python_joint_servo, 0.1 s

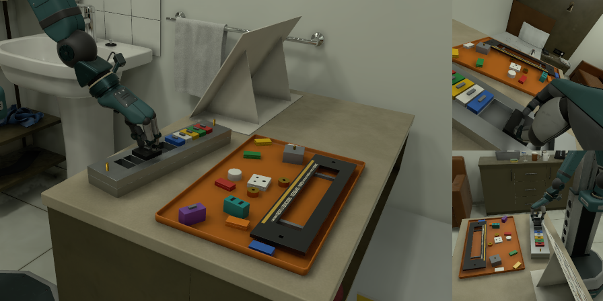R joints 78 18 133 -12 27, 190 -461 65, 29 -5 -96, -15 -99 1, 12, tips 14 28 124, 15 66 126, 7 44 75. Torso joints 559. Base. Camera -516 -1007 475, 81 41 -43, 47 -88 6
arm.servo_j([1.356, 0.319, 2.326, -0.211, 0.468])
arm.gripper.move(0.012)
arm.move_thumb(0.014, 0.028, 0.124)
arm.move_index(0.015, 0.066, 0.126)
arm.move_middle(0.007, 0.044, 0.075)
torso.move(0.559)
base.move(0.000, 0.000, 0.000)

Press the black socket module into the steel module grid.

arm.servo_j([1.357, 0.300, 2.328, -0.196, 0.466])
arm.gripper.move(0.049)
arm.move_thumb(0.013, 0.000, 0.123)
arm.move_index(0.015, 0.084, 0.126)
